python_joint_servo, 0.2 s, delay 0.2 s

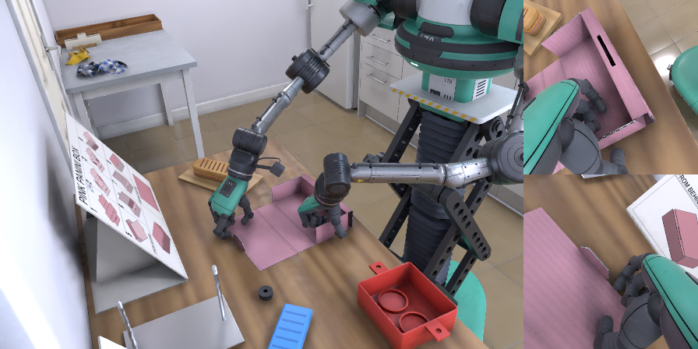R joints 49 15 -53 58 32 -56 24, 609 -88 -2, -10 -2 -99, 97 20 -10, 21, tips 16 22 107, 17 73 107, 6 43 74, -10 40 66, -21 39 59. L joints 38 19 -45 77 61 -84 -55, 444 59 6, -9 20 -97, 4 98 20, 32, tips 16 -15 108, 15 -80 109, 6 -43 74, -10 -40 66, -21 -39 59. Torso joints 358. Base. Camera 959 660 690, -42 -72 -55, -83 54 -8
right.servo_j([0.862, 0.258, -0.925, 1.016, 0.557, -0.986, 0.417])
right.gripper.move(0.021)
right.move_thumb(0.016, 0.022, 0.107)
right.move_index(0.017, 0.073, 0.107)
right.move_middle(0.006, 0.043, 0.074)
right.move_ring(-0.010, 0.040, 0.066)
right.move_little(-0.021, 0.039, 0.059)
left.servo_j([0.667, 0.332, -0.780, 1.349, 1.073, -1.465, -0.963])
left.gripper.move(0.032)
left.move_thumb(0.016, -0.015, 0.108)
left.move_index(0.015, -0.080, 0.109)
left.move_middle(0.006, -0.043, 0.074)
left.move_ring(-0.010, -0.040, 0.066)
left.move_little(-0.021, -0.039, 0.059)
torso.move(0.358)
base.move(0.000, 0.000, 0.000)

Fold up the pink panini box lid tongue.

right.servo_j([0.865, 0.264, -0.920, 1.038, 0.580, -1.040, 0.412])
right.gripper.move(0.020)
right.move_thumb(0.017, 0.022, 0.106)
right.move_index(0.017, 0.072, 0.108)
left.servo_j([0.668, 0.327, -0.793, 1.329, 1.055, -1.459, -0.962])
left.gripper.move(0.038)
left.move_thumb(0.016, -0.015, 0.109)
left.move_index(0.012, -0.091, 0.112)
left.move_middle(0.006, -0.044, 0.075)
left.move_ring(-0.010, -0.041, 0.065)
